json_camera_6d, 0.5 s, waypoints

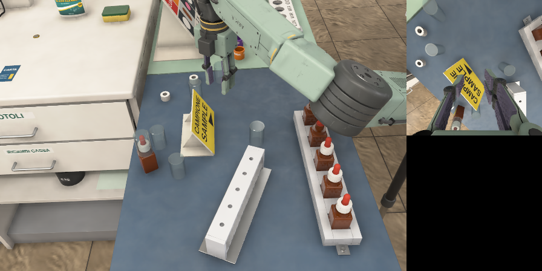R 38 -136 922, 8 70 71, 81 37 -46, 42. Base. Camera 715, -8 -70 -71
{"arm": {"position": [0.038, -0.136, 0.922], "rotation": [0.581, -0.614, 0.533, 0.809, 0.370, -0.456], "gripper": 0.042}, "base": [0.000, 0.000, 0.000]}

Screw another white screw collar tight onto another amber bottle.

{"arm": {"position": [-0.051, -0.172, 0.985], "rotation": [0.022, -0.716, 0.697, 0.997, -0.038, -0.071], "gripper": 0.042}, "base": [0.000, 0.000, 0.000]}
